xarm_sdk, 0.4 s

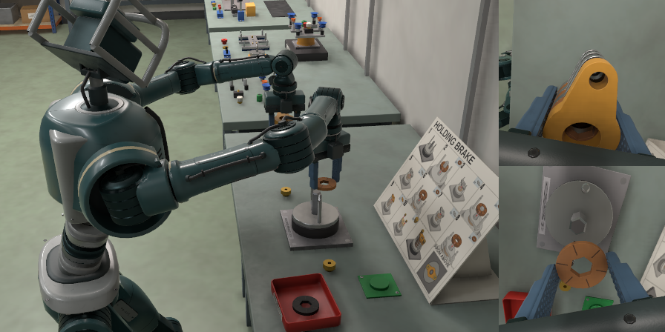R 541 -33 166, 0 -1 -100, 98 22 0, 56. L 546 264 169, 1 0 -100, 98 -21 0, 58. Base. Camera -27 -1226 883, 27 85 -46, 95 -31 -1
right.set_servo_cartesian([540.7, -32.9, 166.5, 180.0, 0.4, 102.7])
right.set_gripper_position(436)
left.set_servo_cartesian([545.7, 263.7, 169.2, 179.7, -0.2, 77.7])
left.set_gripper_position(446)
base.move(0.0, 0.0, 0.0)

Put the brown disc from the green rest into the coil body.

right.set_servo_cartesian([533.7, 3.4, 144.9, 179.7, 0.0, 103.1])
right.set_gripper_position(360)
left.set_servo_cartesian([545.1, 263.3, 172.5, 179.6, -0.1, 77.7])
left.set_gripper_position(369)
base.move(-0.1, -0.2, 0.0)
